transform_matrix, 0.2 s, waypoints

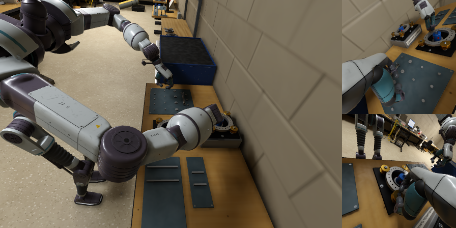R 702 -94 849, -1 -1 -100, -66 75 0, 5, tips 24 40 133, 27 77 135, 8 54 93. L 603 293 904, 0 0 -100, -91 42 0, 9, tips 24 -37 133, 27 -79 135, 8 -54 93. Base. Camera 548 -707 1554, 9 74 -66, 100 -5 8
right matrix: -0.749 -0.662 -0.008 0.702 -0.662 0.749 -0.005 -0.094 0.010 0.001 -1.000 0.849; gripper: 0.005; thumb: 0.024 0.040 0.133; index: 0.027 0.077 0.135; middle: 0.008 0.054 0.093
left matrix: -0.422 -0.907 0.000 0.603 -0.907 0.422 0.000 0.293 0.000 0.000 -1.000 0.904; gripper: 0.009; thumb: 0.024 -0.037 0.133; index: 0.027 -0.079 0.135; middle: 0.008 -0.054 0.093
base: 0.000 0.000 0.000

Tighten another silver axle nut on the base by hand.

right matrix: -0.750 -0.662 -0.008 0.702 -0.662 0.750 -0.009 -0.094 0.012 -0.001 -1.000 0.849; gripper: 0.000; thumb: 0.024 0.044 0.133; index: 0.027 0.073 0.135; middle: 0.009 0.054 0.093
left matrix: -0.422 -0.907 0.000 0.603 -0.906 0.422 -0.001 0.294 0.001 0.000 -1.000 0.904
